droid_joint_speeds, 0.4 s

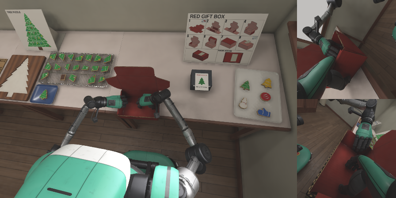R joints 40 27 -38 98 68 -80 -47, 461 -44 817, 1 1 -100, 5 100 1, 60, tips 15 11 124, 21 87 125, 4 85 125, -13 87 122, -27 89 109. L joints 18 35 -19 113 66 -68 -72, 471 117 826, 44 -9 -90, 5 100 -7, 4, tips 15 -39 123, 21 -58 124, 4 -58 124, -12 -58 121, -27 -59 109. Torso joints 238. Base. Camera 149 -210 1764, 36 16 -92, 13 -98 -12

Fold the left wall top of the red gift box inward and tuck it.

[0.01, -0.01, 0.00, -0.01, 0.00, 0.00, 0.00, 0.36, 0.000, 0.000, 0.000, 0.000, 0.000, 0.000, 0.000, 0.000, 0.000, 0.000, 0.000, 0.000, 0.000, 0.000, 0.000, -0.03, -0.01, -0.02, -0.06, -0.01, 0.05, -0.06, 1.00, 0.005, -0.008, -0.003, -0.001, 0.004, -0.002, -0.001, -0.007, 0.007, -0.001, -0.005, 0.002, 0.000, 0.000, 0.000, -0.001, 0.000, 0.000, 0.000]
